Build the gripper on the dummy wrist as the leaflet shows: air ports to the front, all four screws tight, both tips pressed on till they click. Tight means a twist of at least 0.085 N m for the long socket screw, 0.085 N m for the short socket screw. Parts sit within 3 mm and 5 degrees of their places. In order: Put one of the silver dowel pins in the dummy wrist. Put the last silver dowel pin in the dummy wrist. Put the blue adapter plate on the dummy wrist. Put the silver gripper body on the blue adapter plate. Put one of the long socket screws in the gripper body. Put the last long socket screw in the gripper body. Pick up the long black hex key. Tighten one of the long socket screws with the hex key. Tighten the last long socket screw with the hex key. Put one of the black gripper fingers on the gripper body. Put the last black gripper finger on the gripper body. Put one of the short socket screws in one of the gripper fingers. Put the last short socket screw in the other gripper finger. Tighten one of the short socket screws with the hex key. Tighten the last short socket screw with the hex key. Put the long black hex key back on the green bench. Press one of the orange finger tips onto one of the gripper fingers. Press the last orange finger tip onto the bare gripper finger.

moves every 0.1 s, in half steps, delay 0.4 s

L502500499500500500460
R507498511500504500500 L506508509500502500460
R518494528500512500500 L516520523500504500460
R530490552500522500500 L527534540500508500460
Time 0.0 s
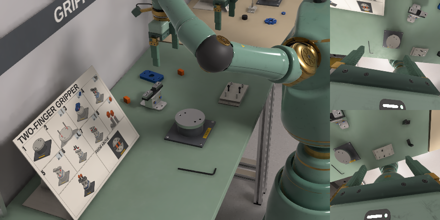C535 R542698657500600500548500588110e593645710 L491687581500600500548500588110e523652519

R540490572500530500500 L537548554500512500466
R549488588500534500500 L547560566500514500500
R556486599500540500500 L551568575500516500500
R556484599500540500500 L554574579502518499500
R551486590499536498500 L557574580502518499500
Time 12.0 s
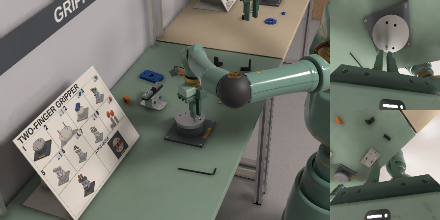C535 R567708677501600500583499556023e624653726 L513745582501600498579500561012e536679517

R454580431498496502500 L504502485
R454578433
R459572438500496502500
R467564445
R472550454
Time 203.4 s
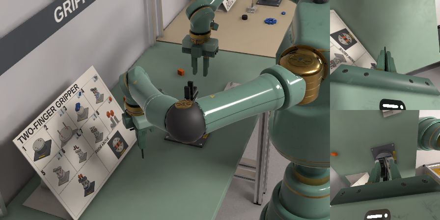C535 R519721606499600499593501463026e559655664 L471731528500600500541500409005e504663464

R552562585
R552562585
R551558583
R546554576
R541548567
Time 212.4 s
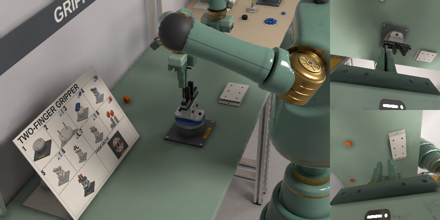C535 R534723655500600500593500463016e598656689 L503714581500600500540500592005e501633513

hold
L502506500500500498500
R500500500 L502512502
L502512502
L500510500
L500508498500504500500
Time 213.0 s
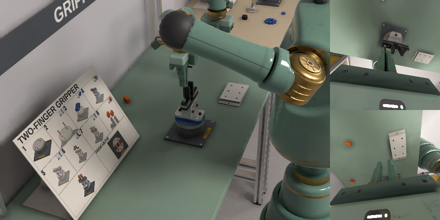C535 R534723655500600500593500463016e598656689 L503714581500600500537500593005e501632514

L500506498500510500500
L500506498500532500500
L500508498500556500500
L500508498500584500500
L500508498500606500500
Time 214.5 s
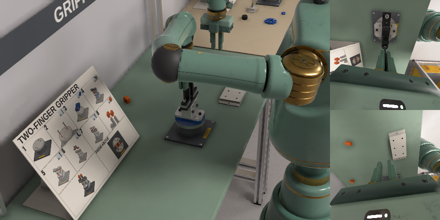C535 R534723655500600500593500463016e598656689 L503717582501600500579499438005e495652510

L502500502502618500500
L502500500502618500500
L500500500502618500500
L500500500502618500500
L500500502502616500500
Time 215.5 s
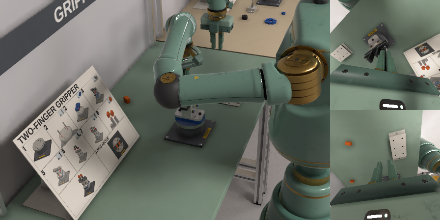C535 R534723655500600500593500463016e598656689 L503717582501600500403501475005e495673510

L502498500500416500500
L500498500500394500500
L500498500500386500500
L502498500500384498500e499466496
L502498500500384498500
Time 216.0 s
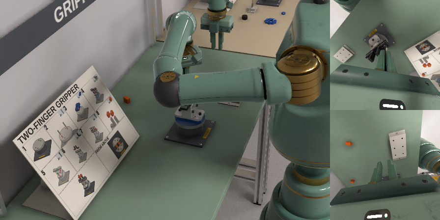C535 R534723655500600500593500463016e598656689 L503716582501600501407501463005e495672510

L500498498500384500500
L500500498500384500500
L502498500500382498500
L502498500500382498500
L502498500498384500500
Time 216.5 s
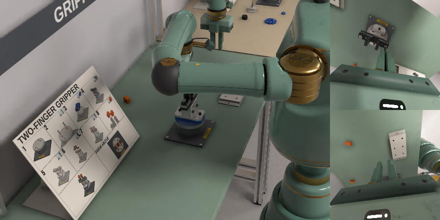C535 R534723655500600500593500463016e598655689 L503716582501600501490501401005e494662509

L502498500498384500500
L500498500500384500500
L500498498500384500500
L502498498500384498500
L502498500500384498500
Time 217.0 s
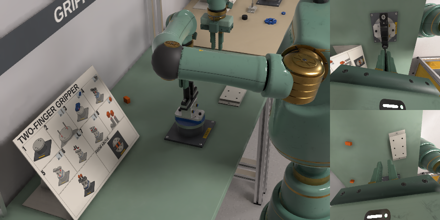C535 R534723655500600500593500463016e597655689 L503716582500600500585500447005e495651510

L500498500500382500500
L500498500500382500500
L502498500500392500500
L502498500500434500500
L502498500500478500500
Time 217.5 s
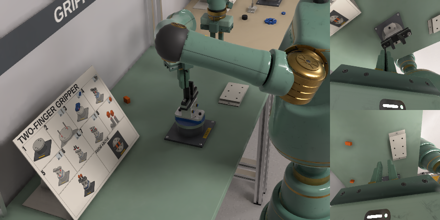C535 R534723655500600500593500463016e597655689 L503716582501600500585499553005e498640513

hold
hold
L500504498500500500500
L502508498
L502508498500502500500
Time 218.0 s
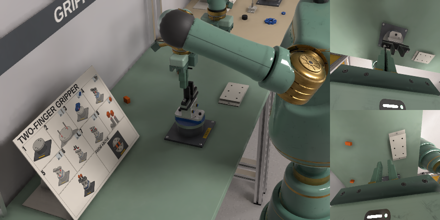C535 R534723655500600500593500463016e598655689 L503716582501600500537500593005e501632515

L500506498500510500500
L502504500500532500500
L502500500500556500500
L502500500500584500500
L502500500500606500500
L502500500502614500500
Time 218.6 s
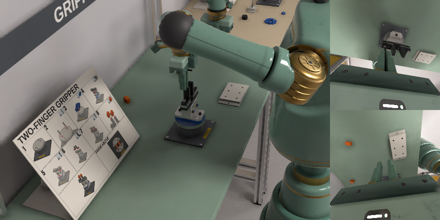C535 R534723655500600500593500463016e598655689 L503717581501600500540500592005e501633515

L502500500502616500500
L500500500500616500500
L500500500500618500500
L500500500500618500500
L502500500500616500500
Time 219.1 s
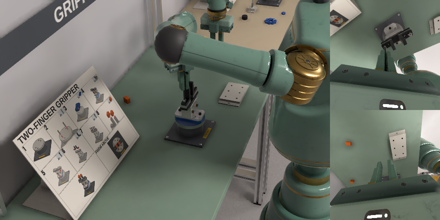C535 R534723655500600500593500463016e598655689 L503717581500600500594500533005e497642512

L502500500500616500500
L502500500500618500500
L502500500502618500500
L500500500502616500500
L500500500500616500500
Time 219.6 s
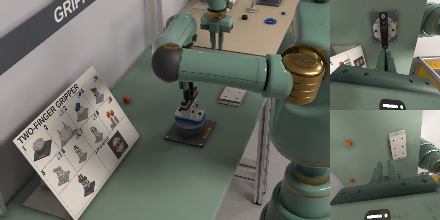C535 R534723655500600500593500463016e598655689 L503717582500600500571500430005e495653510

L502500500500616500500
L502500500500616500500
L502502500500618500500
L500502500500618500500
L500500500500608500500
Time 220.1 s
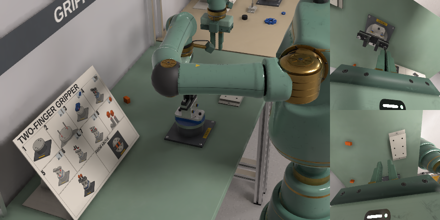C535 R534723655500600500593500463016e598655689 L503717582500600500468500405005e494663509

L500496500500562500500
L500490500500512500500
L500488498502472500500
L502492500502444500500
L502498500500416500500
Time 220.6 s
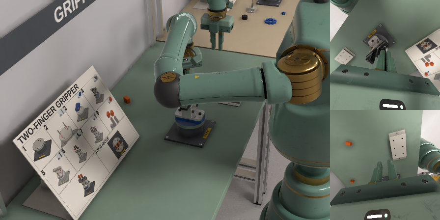C535 R534723655500600500593500463016e598655689 L503717582500600500401500484005e495673510

L502500500500394500500
L500498500500384500500
L500498498500384498500e498466500
L502498498500384498500
L502498498500384500500
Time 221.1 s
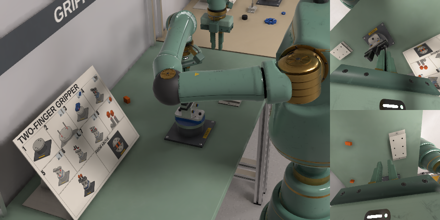C535 R534723655500600500593500463016e598655689 L503716582500600500411500454005e495669510

L500496500500384500500
L502498500500382500500
L502500500500382500500
L502500500500384498500
L500498500500384498500
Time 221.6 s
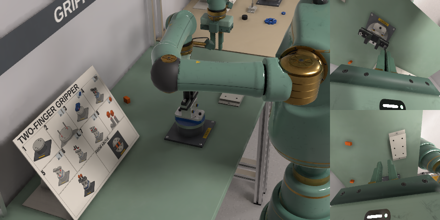C535 R534723655501600500593500463016e598656689 L503716581500600500501500400005e494658509

L500496500500384500500
L502498500500384500500
L502498498500384500500
L502498498500384500500
L502498500500384498500
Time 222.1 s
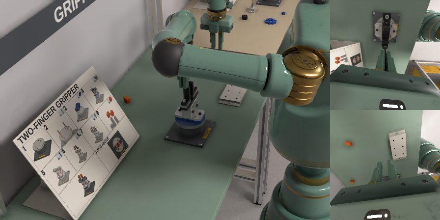C535 R534723655500600500593500463016e598656689 L503716582501600500591500458005e496647510

L502498500500384498500
L500498500500392500500
L500498500500432500500
L502498500500476500500
hold
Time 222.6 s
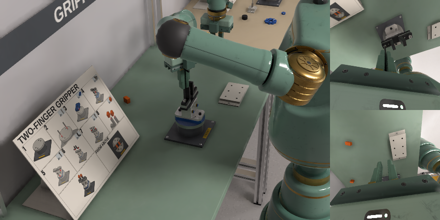C535 R534723655500600500593500463016e598656689 L503716581501600500578500562005e500636513

hold
hold
L500504500
L500510498
L500510498500504500500
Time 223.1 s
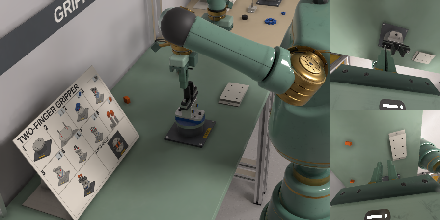C535 R534723655500600500593500463016e598656689 L503716581501600500536500593005e502631516

L500506500500510500500
L502502500500530500500
L502500498500556502500
L500500498500584500500
L500500500500606500500
L500500500500616500500
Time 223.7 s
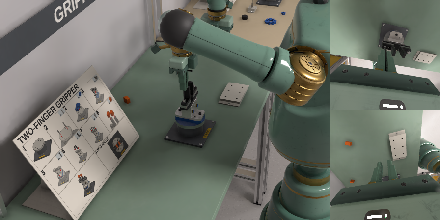C535 R534723655500600500593500463016e598656689 L503718581501600500540500592005e501632516

L500500500500618500500
L500500500500616500500
L500500500500616500500e491536493
L500500498500616500500
L500500498502616500500
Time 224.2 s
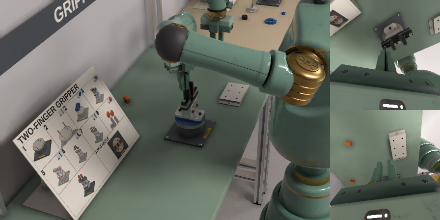C535 R534723655500600500593500463016e598656689 L503718581500600500595500533005e498641512

L500500498502618502500
L500500500500618502500
L500500500498616502500
L500500500500616500500
L500502498500616500500
